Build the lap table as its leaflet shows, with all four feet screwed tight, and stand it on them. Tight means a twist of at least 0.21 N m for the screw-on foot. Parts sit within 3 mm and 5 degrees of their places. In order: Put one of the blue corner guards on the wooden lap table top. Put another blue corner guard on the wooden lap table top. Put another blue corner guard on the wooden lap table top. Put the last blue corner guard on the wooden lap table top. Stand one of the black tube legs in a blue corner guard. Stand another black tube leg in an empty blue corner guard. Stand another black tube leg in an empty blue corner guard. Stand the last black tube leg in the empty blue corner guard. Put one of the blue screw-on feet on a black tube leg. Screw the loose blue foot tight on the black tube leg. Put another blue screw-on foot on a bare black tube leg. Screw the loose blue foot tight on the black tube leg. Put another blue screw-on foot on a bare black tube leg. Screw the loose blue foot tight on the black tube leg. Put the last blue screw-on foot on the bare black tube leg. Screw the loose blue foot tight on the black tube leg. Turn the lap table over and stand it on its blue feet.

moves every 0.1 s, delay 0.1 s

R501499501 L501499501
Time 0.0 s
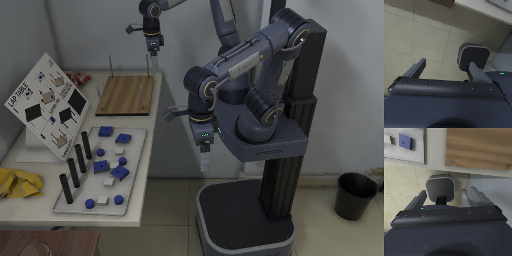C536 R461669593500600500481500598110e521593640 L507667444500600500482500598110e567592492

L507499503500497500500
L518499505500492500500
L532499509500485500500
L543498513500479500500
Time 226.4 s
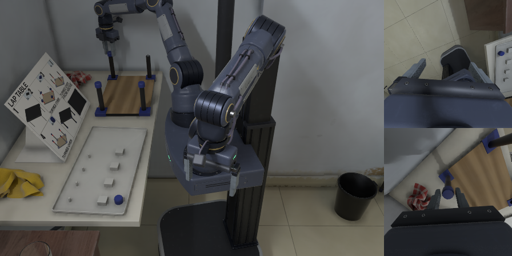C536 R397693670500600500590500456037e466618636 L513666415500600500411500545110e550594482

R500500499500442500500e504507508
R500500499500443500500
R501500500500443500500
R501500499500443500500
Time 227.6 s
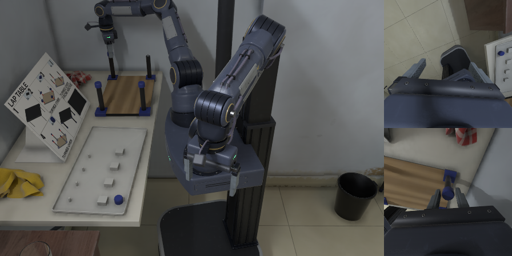C536 R397694670500600500458500591037e470626644 L513666415500600500411500545110e550594482

R501500499500457500500
R501500499501473500484
R500500500501486500500
hold
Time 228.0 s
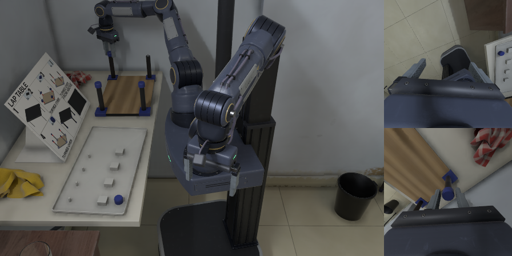C536 R398695670500600500417500556037e471628645 L513666415500600500411500545110e550594482

hold
R501499499
hold
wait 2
R501499499500525500490e500499500
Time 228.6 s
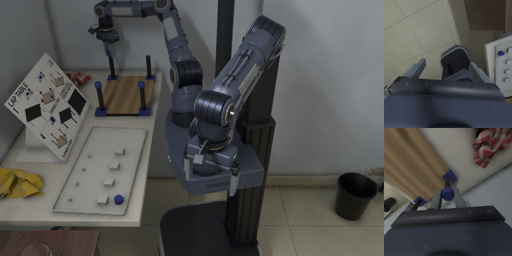C536 R397695670500600500416500555029e471629645 L513666415500600500411500545110e550594482

R501499499500550500500
R501499499500562500500
R501499499500563500500e498492493
R501499499500562500500
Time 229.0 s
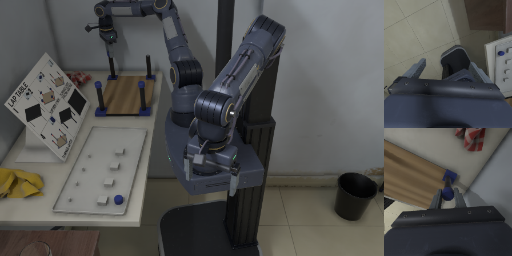C536 R397695670500600500458500591029e470627644 L513666415500600500411500545110e550594482

R501499499500562500500
R501499499500564500500e498493493
R501499499500564500500
R501499499500562500500
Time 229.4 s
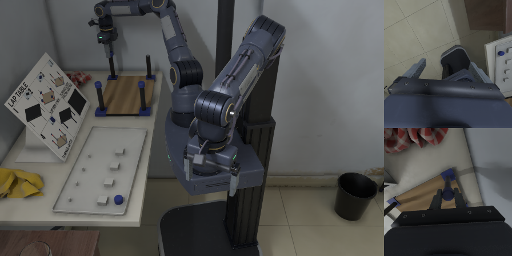C536 R397695670500600500545500589029e469624641 L513666415500600500411500545110e550594482

R501499499500563500500e497493493
R501499499500564500500
R501499499500563500500
R501499499500563500500e497494493
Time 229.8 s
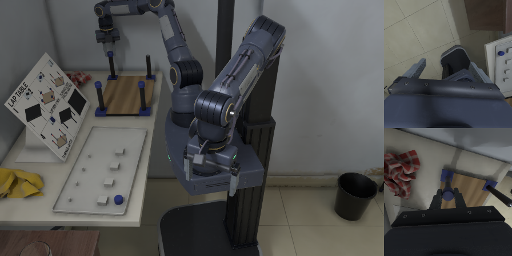C536 R397695670500600500598500522029e467621639 L513666415500600500411500545110e550594482

R501499499500563500500
R501499499500563500500
R501499499500563500500e496495493
R501499499500562500500
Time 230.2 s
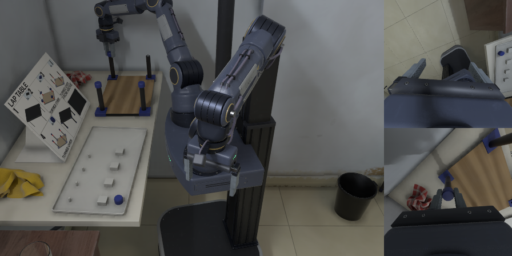C536 R397695671500600500578500437029e465618635 L513666415500600500411500545110e550594482

R501499499500564500500
R501499499500563500500e496496494
R501499499500560500500
R501499499500543500500
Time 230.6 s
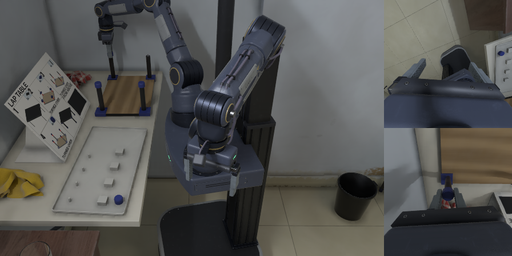C536 R397695671500600500500500400029e463616633 L513666415500600500411500545110e550594482

R501500498500526499500e491495489
R501499499500514500515e488493484
R501499499500507500508
hold
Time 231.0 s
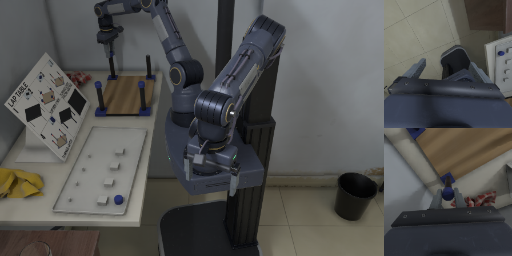C536 R398695671500600500456500410029e460614629 L513666415500600500411500545110e550594482

hold
hold
hold
hold
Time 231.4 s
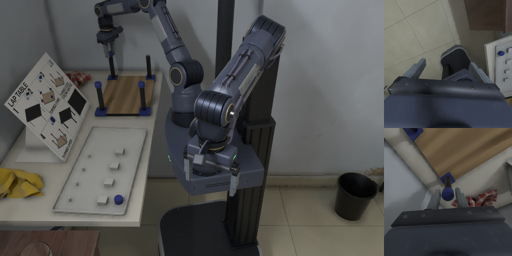C536 R398695670500600500454500411037e459614628 L513666415500600500411500545110e550594482

hold
hold
hold
R501499500
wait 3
R501499500500475500500
R501499500500451500500
R501499500500439500500
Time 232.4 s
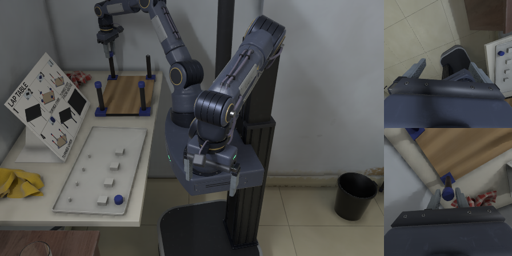C536 R398695671500600500465500406037e460614628 L513666415500600500411500545110e550594482

R501499499500437500500
R501500499500437500500
R501500499500437500500e506505509
R501499499500437500500
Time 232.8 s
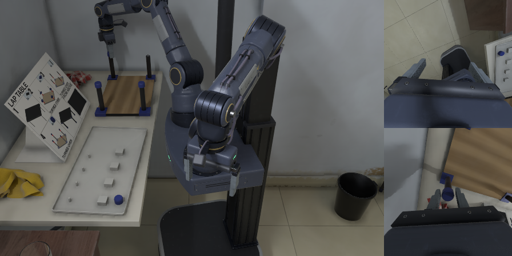C536 R398695671500600500550500414037e461615630 L513666415500600500411500545110e550594482

R501498500500438500500
R500498499500437500500
R500499499500437500500e505505509
R500499499500436500500
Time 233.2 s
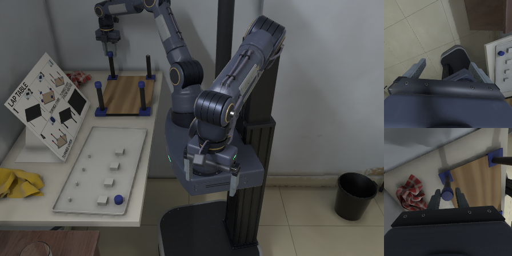C536 R397695670500600500599500484037e464617633 L513666415500600500411500545110e550594482

R501500500500438500500
R500500500500438500500
R501499500500437500500
R501498500500438500500e505507509
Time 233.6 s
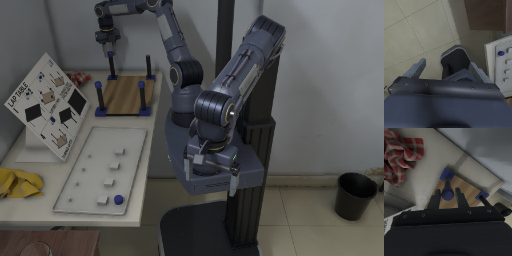C536 R397695670500600500573500568037e466619636 L513666415500600500411500545110e550594482

R502499500500436500500
R501500500500437500500
R500500499500438500500
R501499499500438500500e504508508
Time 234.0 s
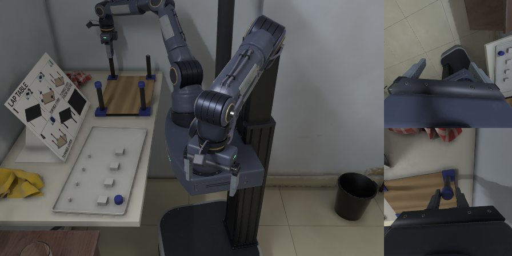C536 R398695670500600500493500600037e468621639 L513666415500600500411500545110e550594482

R501499499500440500500
R501499499500453500500
R500499499500471500484
R501499500501486500500
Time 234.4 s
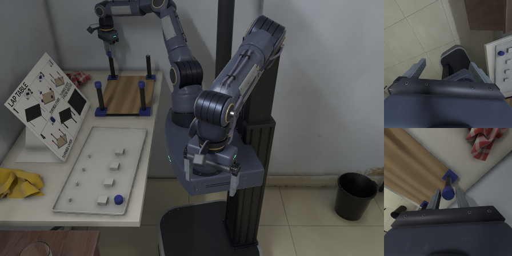C536 R398695670500600500424500565037e469624642 L513666415500600500411500545110e550594482

hold
hold
hold
hold
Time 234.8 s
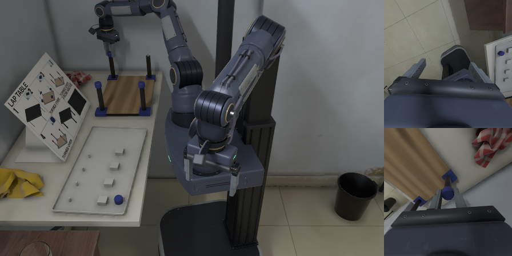C536 R398695670500600500416500555029e469624642 L513666415500600500411500545110e550594482

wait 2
R500499499500525500500
R500499498500549500500e498496496
R500499499500562500500
R500499499500562500500
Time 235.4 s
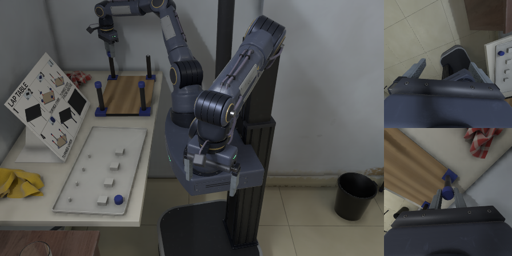C536 R398695670500600500439500580029e469623641 L513666415500600500411500545110e550594482

R500499499500564501500
R500499499500563501500e497494494
R500499500500563500500
R499499500500563500500
